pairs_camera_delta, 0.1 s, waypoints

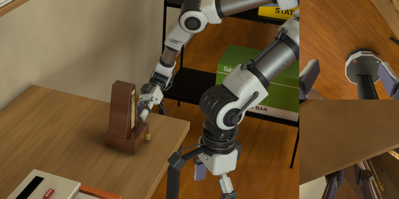R -35 59 1748, -36 66 -66, 83 -9 -55, 17. L 131 200 1045, -2 85 53, -40 -49 77, 96. Camera 1766, 2 -85 -53

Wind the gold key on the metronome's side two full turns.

R: position x=+1 y=+0 z=+1 rotation rx=+11.3 ry=-19.6 rz=+19.3 grip=-1 | L: position x=+0 y=+0 z=+0 rotation rx=+0.0 ry=+0.0 rz=+0.1
